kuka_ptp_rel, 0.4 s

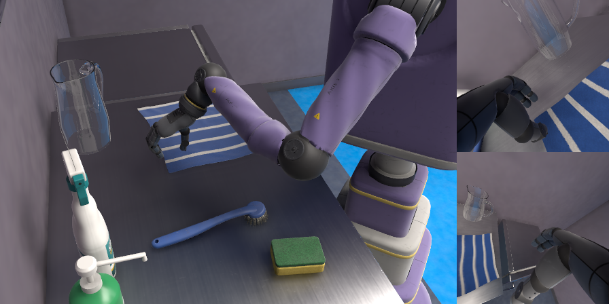R joints 118 4 -84 97 -100 96 -87, 410 61 420, 0 0 -100, 100 0 0, 83, tips 17 -11 104, 26 92 107, 7 92 107. L joints 15 43 -22 106 9 -89 74, 455 408 50, 0 0 -100, -65 -76 0, 42, tips 16 -11 105, 26 -69 106, 7 -69 106. Torso joints 484. Camera -97 1112 743, 38 -68 -62, -87 -49 0

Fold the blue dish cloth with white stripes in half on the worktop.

L: PTP_REL {A1 -0.18, A2 -0.21, A3 -0.20, A4 -0.19, A5 -0.62, A6 0.27, A7 0.47}
L: GRIP(42.4)
